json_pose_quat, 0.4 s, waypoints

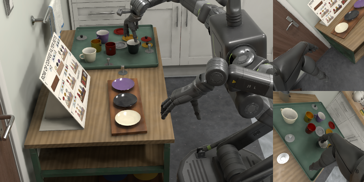R 458 -385 157, -4 12 -99, 35 -93 -13, 92, tips 15 -7 124, 24 100 125, 7 100 125, -10 40 66, -21 39 60. L 353 419 243, 0 0 -100, -94 34 0, 96, tips 15 12 123, 21 -106 124, 4 -106 125, -13 -107 122, -28 -104 102. Base. Camera 606 1528 1099, -7 -83 -56, -99 10 -2
{"right": {"position": [0.458, -0.385, 0.157], "rotation": [0.062, -0.982, -0.180, 0.010], "gripper": 0.092, "thumb": [0.015, -0.007, 0.124], "index": [0.024, 0.100, 0.125], "middle": [0.007, 0.100, 0.125], "ring": [-0.010, 0.040, 0.066], "little": [-0.021, 0.039, 0.060]}, "left": {"position": [0.353, 0.419, 0.243], "rotation": [0.000, 0.574, -0.819, 0.000], "gripper": 0.096, "thumb": [0.015, 0.012, 0.123], "index": [0.021, -0.106, 0.124], "middle": [0.004, -0.106, 0.125], "ring": [-0.013, -0.107, 0.122], "little": [-0.028, -0.104, 0.102]}, "base": [0.000, 0.000, 0.000]}

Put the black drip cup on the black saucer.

{"right": {"position": [0.435, -0.491, 0.119], "rotation": [0.008, -0.991, -0.135, 0.000], "index": [0.023, 0.101, 0.125], "middle": [0.006, 0.100, 0.125], "ring": [-0.010, 0.040, 0.065]}, "left": {"position": [0.352, 0.418, 0.243]}}
